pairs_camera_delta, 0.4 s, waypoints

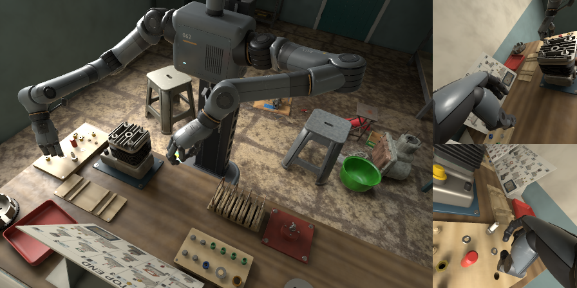R -612 31 997, -9 69 72, 42 68 -60, 9, tips 17 29 108, 25 64 109, 6 44 74, -13 40 66. L -94 33 773, -9 68 72, 86 -31 40, 47, tips 17 -15 124, 26 -78 125, 6 -78 125, -13 -40 66. Base. Camera 832, 9 -69 -72

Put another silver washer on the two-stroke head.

R: position x=-1 y=+22 z=+30 rotation rx=-0.1 ry=-0.1 rz=+0.2 grip=+1 thumb thumb_x=+0 thumb_y=+0 thumb_z=+0 index index_x=+0 index_y=+0 index_z=+0 middle middle_x=+0 middle_y=+0 middle_z=+0 ring ring_x=+0 ring_y=+0 ring_z=-1 | L: position x=+0 y=+0 z=+0 grip=+1 thumb thumb_x=+0 thumb_y=+0 thumb_z=+0 index index_x=+0 index_y=-1 index_z=+0 middle middle_x=+0 middle_y=+0 middle_z=+0 ring ring_x=+0 ring_y=+0 ring_z=-1 | base forward=+0 left=+0 turn_left=+0.0
